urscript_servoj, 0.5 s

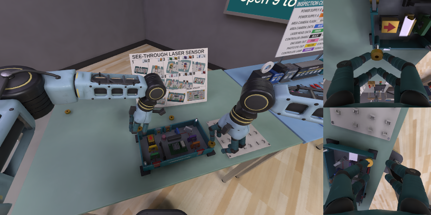R joints 118 67 -119 130 100 -80 -152, 358 -222 121, -5 6 -100, -86 -51 1, 36, tips 19 -26 131, 19 26 131, -19 26 131, -19 -26 131. L joints 99 19 -107 93 97 -99 88, 432 110 97, -11 39 -92, -96 -27 0, 21, tips 18 18 130, 19 -19 131, -19 -5 126, -19 6 126. Torso joints 700. Base. Head 0 47. Camera 133 -1 550, 68 0 -73, 0 -100 0
servoj([2.0548, 1.1727, -2.0748, 2.2721, 1.7469, -1.3891, -2.6442]) # right
rq_move(173) # right
set_thumb([0.019, -0.026, 0.131]) # right
set_index([0.019, 0.026, 0.131]) # right
set_middle([-0.019, 0.026, 0.131]) # right
set_ring([-0.019, -0.026, 0.131]) # right
servoj([1.7233, 0.3278, -1.8626, 1.6288, 1.6865, -1.7359, 1.5337]) # left
rq_move(207) # left
set_thumb([0.018, 0.018, 0.130]) # left
set_index([0.019, -0.019, 0.131]) # left
set_middle([-0.019, -0.005, 0.126]) # left
set_ring([-0.019, 0.006, 0.126]) # left
set_torso([0.700])
set_base([0.000, 0.000, 0.0000])
set_head([0.0013, 0.8198])

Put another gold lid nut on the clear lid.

servoj([1.9811, 1.0472, -2.0807, 2.2270, 1.7301, -1.3026, -2.8352]) # right
rq_move(172) # right
set_index([0.019, 0.027, 0.131]) # right
servoj([1.7243, 0.3329, -1.8622, 1.6361, 1.6858, -1.7340, 1.5368]) # left
rq_move(241) # left
set_thumb([0.018, 0.004, 0.125]) # left
set_index([0.019, 0.005, 0.120]) # left
set_middle([-0.019, 0.004, 0.121]) # left
set_ring([-0.019, -0.003, 0.121]) # left
set_head([0.0024, 0.8201])
